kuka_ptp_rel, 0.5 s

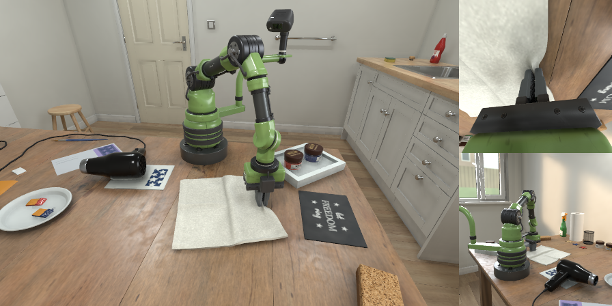R joints 4 62 96 -6 25 21, 335 -24 17, 0 0 -100, 51 86 0, 4. Camera 669 -383 424, -70 53 -48, 60 80 0

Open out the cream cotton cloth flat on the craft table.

PTP_REL {A1 1.58, A2 -8.73, A3 4.40, A4 -1.28, A5 5.04, A6 -2.94}
GRIP(3.7)
